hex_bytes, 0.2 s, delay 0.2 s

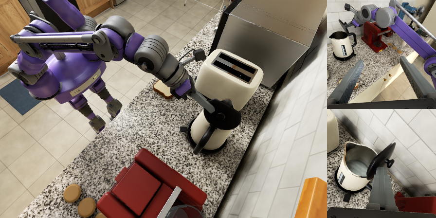R 158 446 255, 74 61 -28, -2 -39 -92, 0. L -143 288 631, 11 43 -90, -94 -26 -23, 80. Camera 742, 3 87 49, 100 -3 0

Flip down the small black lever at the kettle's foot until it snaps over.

8336E68BC81280B7ECFFA800800800800800800000
